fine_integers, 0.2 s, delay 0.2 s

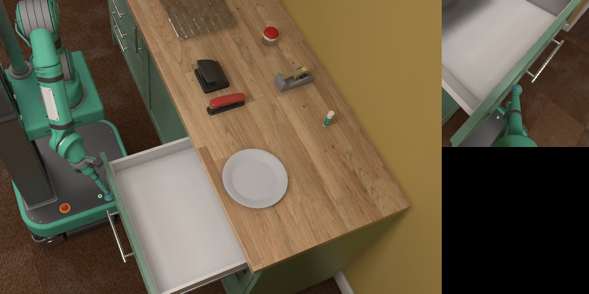R 99 -443 791, 28 -35 -89, -67 -74 8, 40. Camera 10 -1203 2485, 28 42 -87, 91 -40 10
9886,-44264,79082,26652,-9965,5746,4000

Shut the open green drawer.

19617,-44266,79046,27522,-8320,6858,4000
